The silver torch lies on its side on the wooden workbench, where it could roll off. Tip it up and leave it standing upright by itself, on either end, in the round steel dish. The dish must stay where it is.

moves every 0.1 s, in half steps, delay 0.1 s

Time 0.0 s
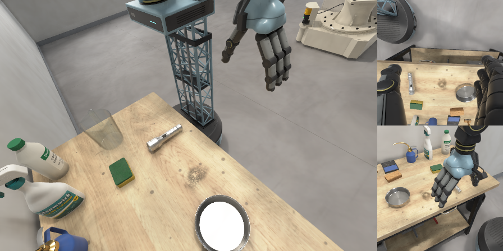C550 R533571361500600500563500422152t500408676i530590678m500590678r470590678e487430439

hold
R496500500t500503500i500497500m500497500r500497500
R490500501t500507500i500493500m500493500r500493500
R482500499t500510500i500490500m500490500r500490500
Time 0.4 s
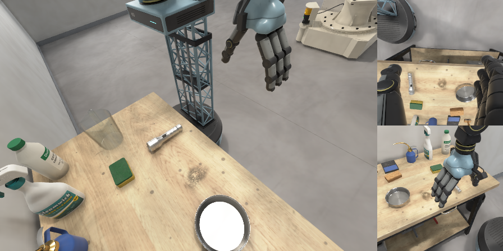C550 R533571361500600500563500422152t500408676i530589678m500589678r470589678e487430439

R472500500t500510499i500490499m500490499r500490499
R458502501t500509499i500490499m500490499r500490499
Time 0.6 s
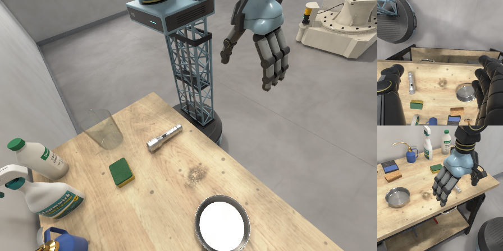C550 R531571361500600500563500422145t500414677i530583679m500583679r470583679e486429439

R446504500t500507500i500490500m500490500r500490500
R438506500t500507500i500490500m500490500r500490500
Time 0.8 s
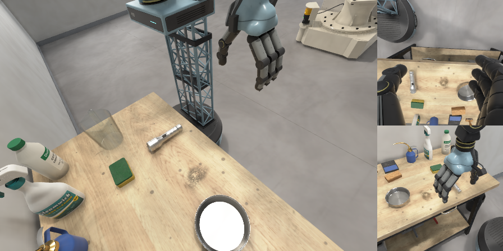C550 R527572361500600500563500422132t500420676i530576678m500576678r470576678e484428439

R436508498t500507500i500489500m500489500r500489500
R432512501t500507500i500489500m500489500r500489500
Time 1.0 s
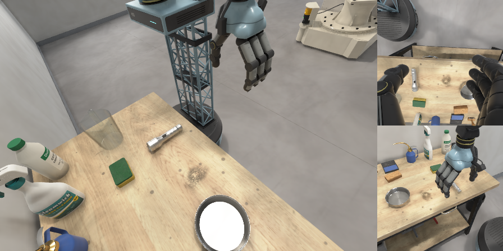C550 R519573361500600500563500422120t500425676i530568678m500568678r470568678e480427439

R426514501t500508499i500489500m500489500r500489500
R422516503t500508499i500489500m500489500r500489500
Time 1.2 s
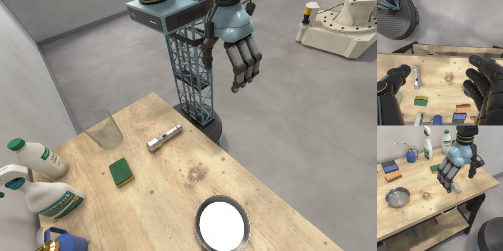C550 R511574361500600500563500422109t500429676i530561678m500561678r470561678e476426439

R420518501t500509499i500488500m500488500r500488500
R420522499t500509500i500488500m500488500r500488500
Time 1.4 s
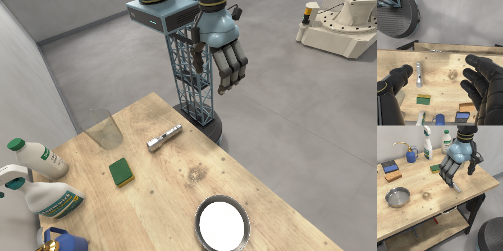C550 R503576361500600500563500422097t500434676i530555678m500555678r470555678e473426438

R424524499t500510500i500488500m500488500r500488500
R426526501t500511500i500495500m500495500r500495500
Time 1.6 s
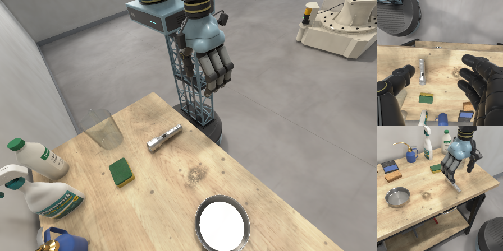C550 R496578361500600500563500422088t500438676i530549678m500549678r470549678e471426438

R430526501t500510500i500495500m500495500r500495500
R432530499t500510500e479508483
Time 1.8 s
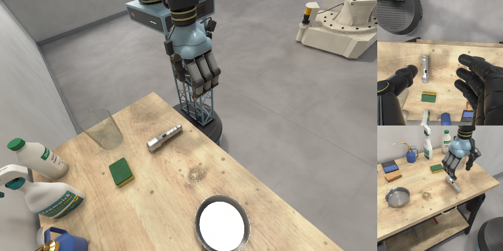C550 R488581361500600500563500422077t500443676i530544678m500544678r470544678e467426436

R436536496t500511500
R442542498t500503500i500498500m500498500r500498500
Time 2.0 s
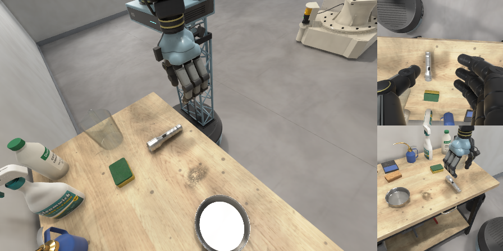C550 R479585360500600500563500422068t500450676i530542678m500542678r470542678e464428433

R446542498t500510499i500493499m500493499r500493499
R452540499t500502500i500499500m500499500r500499500
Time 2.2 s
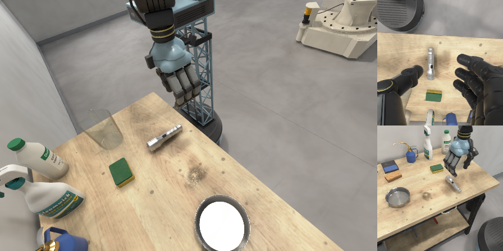C550 R475588360500600500563500422064t500454676i530541678m500541678r470541678e462429431

R460542501t500503500i500499500m500499500r500499500
R466544500i500503500m500503500r500503500
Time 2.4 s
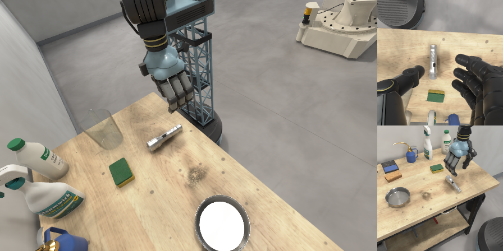C550 R469593360500600500563500422057t500457675i530538678m500538678r470538678e460431428

R472546498i500502500m500502500r500502500
R476546500
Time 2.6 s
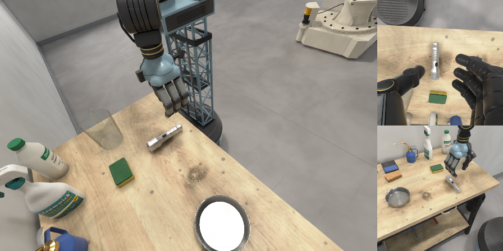C550 R466598360500600500563500422058t500457676i530539678m500539678r470539678e458433425

R482546501
R486544501
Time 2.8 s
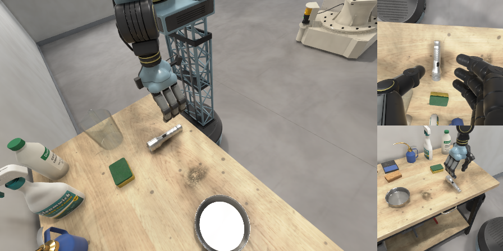C550 R463603360500600500563500422059t500457676i530540678m500540678r470540678e457436422

R490542501
R494540500
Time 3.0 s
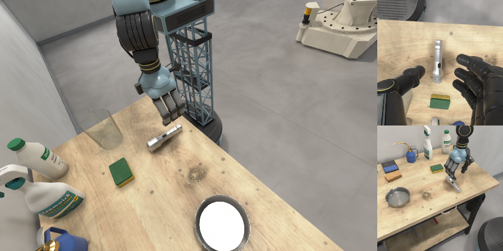C550 R462608360500600500563500422059t500457676i530540678m500540678r470540678e456439419

R494536502
R496530502
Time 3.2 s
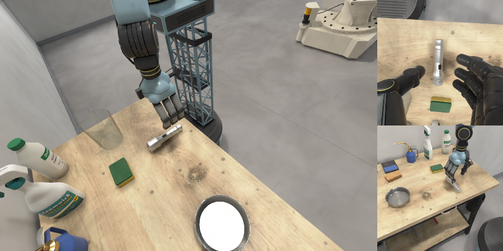C550 R461612360500600500563500422059t500457676i530540678m500540678r470540678e456442416

R498526502
R500520500
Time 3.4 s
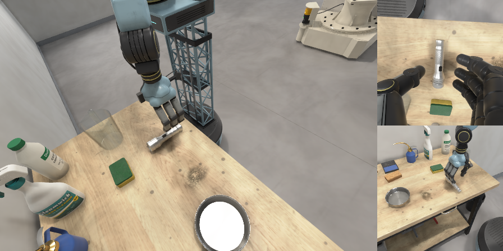C550 R460615360500600500563500422059t500457676i530540678m500540678r470540678e456444414

R500512498
hold
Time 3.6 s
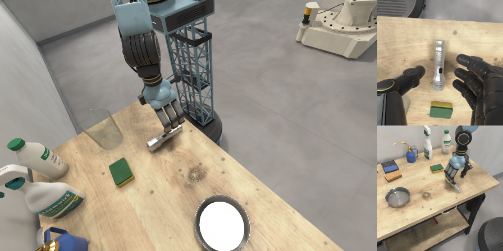C550 R460618360500600500563500422059t500457676i530540678m500540678r470540678e456446412

hold
R500500502
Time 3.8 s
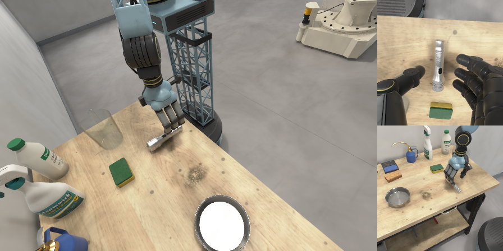C550 R460618359500600500563500422059t500457676i530540678m500540678r470540678e456446412

hold
R500502500t500502500i500498500m500498500r500498500
R498504500t500501500i500500501m500500501r500500501
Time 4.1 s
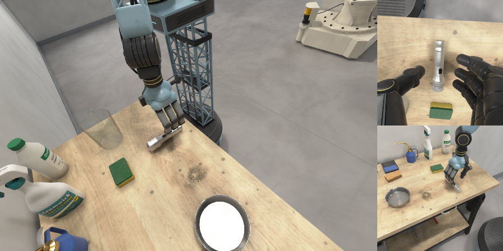C550 R460619360500600500563500422059t500458676i530540678m500540678r470540678e456446412

R498508500t500507499i500497500m500497500r500497500
R498516500498498502500t500501500i500499500m500499500r500499500
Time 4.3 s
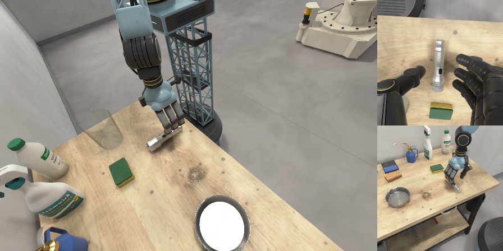C550 R460619360500600500563500422058t500458676i530540678m500540678r470540678e456446412

R498522500t500503500i500498500m500498500r500498500
R496528500498500502500t500509498i500494499m500494499r500494499
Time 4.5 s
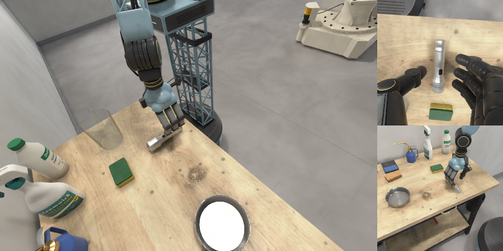C550 R460621360499600499564500423054t500461675i530538678m500538678r470538678e456447411

R494534498498500502500t500500501i500498500m500498500r500498500
R494538500496498502500
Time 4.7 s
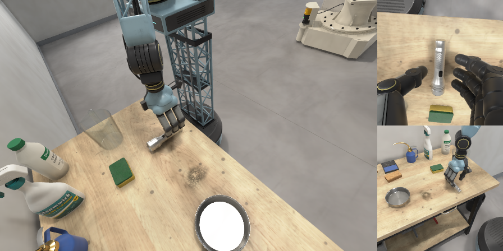C550 R459626359498600499564500423047t500465675i530535678m500535678r470535678e458451408

R494536500496498502500t500496501
R496536502498500502500
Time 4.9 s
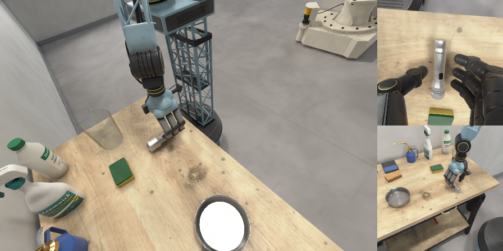C550 R459629359498600498564500423050t500462676i530536678m500536678r470536678e458452407

R498532500i500501500m500501500r500501500
R498530500
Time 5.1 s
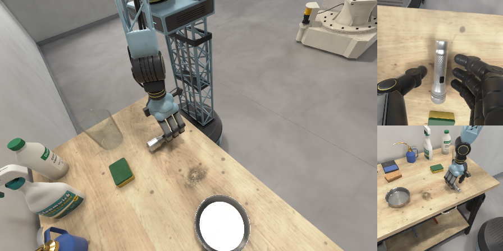C550 R459633359497600498564500423051t500461676i530536678m500536678r470536678e459457404

R498526500
R498518500
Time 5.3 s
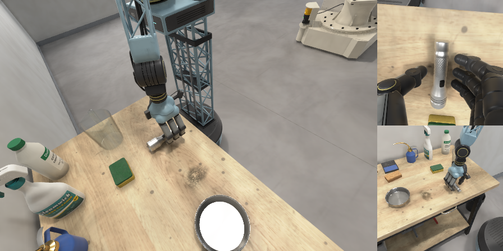C550 R458636359497600497564500423052t500461676i530536678m500536678r470536678e459458403

R500512498
hold
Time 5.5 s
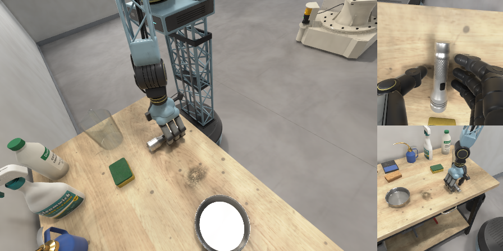C550 R458638359497600497564500423052t500461676i530536678m500536678r470536678e459460402

hold
hold
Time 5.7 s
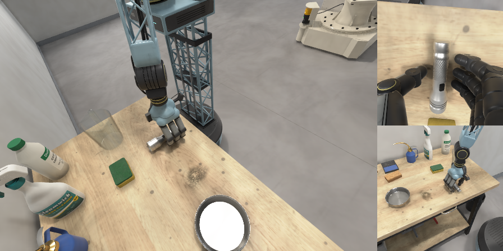C550 R458638359497600497564500423052t500461676i530536678m500536678r470536678e459460401

hold
Rt500504500i500496500m500496500r500496500
Rt500507500i500493500m500493500r500493500
Rt500510500i500490500m500490500r500490500
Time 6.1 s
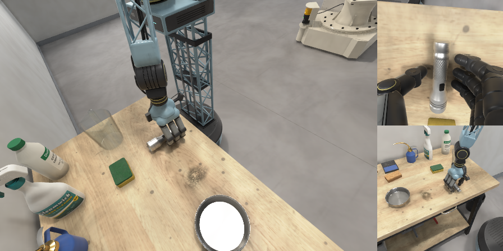C550 R458638359497600497564500423051t500462676i530536678m500536678r470536678e459460401

Rt500512500i500489500m500489500r500489500
Rt500502500i500499500m500499500r500499500
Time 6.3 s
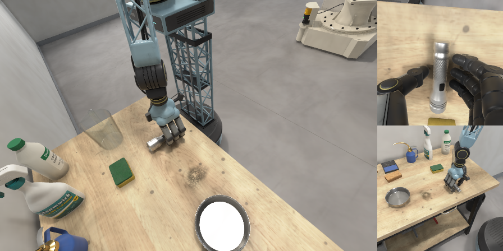C550 R458638359497600497564500423037t500468676i530529678m500529678r470529678e459460401

Rt500510497i500495499m500495499r500495499
Rt500502500i500498500m500498500r500498500
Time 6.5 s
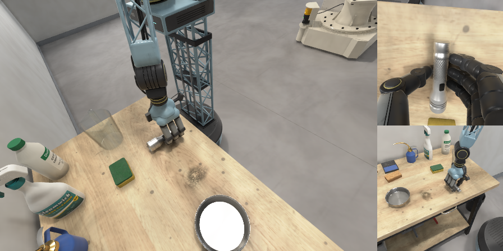C550 R458638359497600497564500423030t500472676i530526678m500525678r470525678e459460401

Rt500504500i500496500m500496500r500496500
Rt500500501i500499500m500500501r500500501
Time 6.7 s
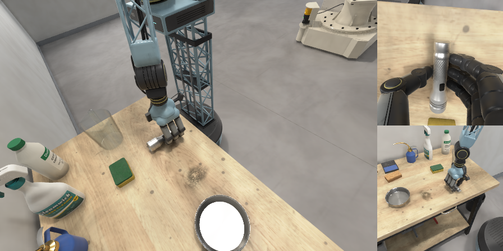C550 R458638359497600497564500423027t500474675i530525678m500525678r470525678e459460401

Rt500509497i500496499m500496499r500496499
Rt500518493i500491497m500491497r500492497
Rt500521491i500490496m500489496r500490496
Rt500520492i500488496m500489496r500489496
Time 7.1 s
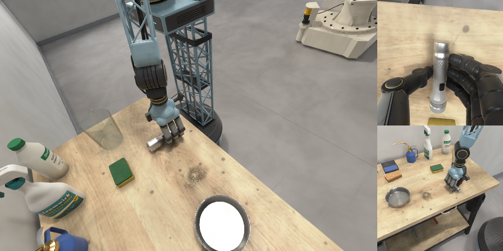C550 R458638359497600497564500423025t500476675i530524678m500524678r470523678e459460401

Rr500489497
Rt500520492m500489497
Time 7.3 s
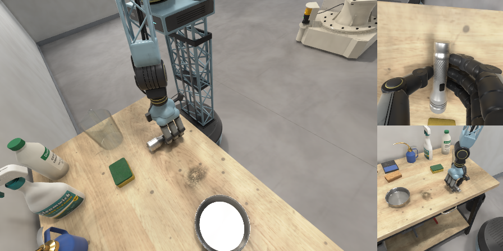C550 R458638359497600497564500423024t500476675i530524677m500523678r470523677e459460401

hold
hold
Re516500501
